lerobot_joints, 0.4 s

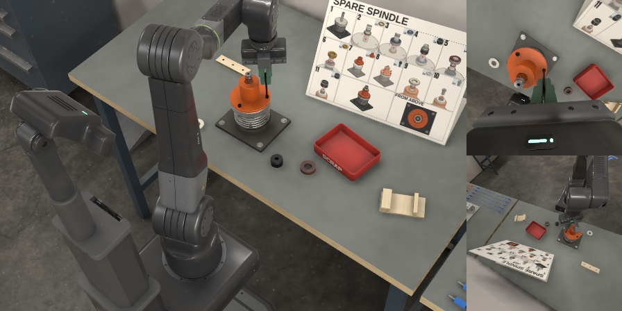R joints -20 19 87 0 74 162, 483 85 193, 0 -1 -100, 61 -79 0, 4. Torso joints 421. Base. Camera -405 -671 1349, 43 45 -78, 64 -77 -9
{"j1.pos": -20.1, "j2.pos": 19.2, "j3.pos": 86.7, "j4.pos": -0.2, "j5.pos": 74.4, "j6.pos": 162.4, "grip.pos": 4, "t1.pos": 420.9, "forward.pos": 0.0, "left.pos": 0.0, "turn_left.pos": 0.0}

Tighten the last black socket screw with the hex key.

{"j1.pos": -20.0, "j2.pos": 18.0, "j3.pos": 85.0, "j4.pos": 0.1, "j5.pos": 76.9, "j6.pos": 159.7, "grip.pos": 0, "t1.pos": 421.0, "forward.pos": -0.1, "left.pos": 0.0, "turn_left.pos": 0.0}
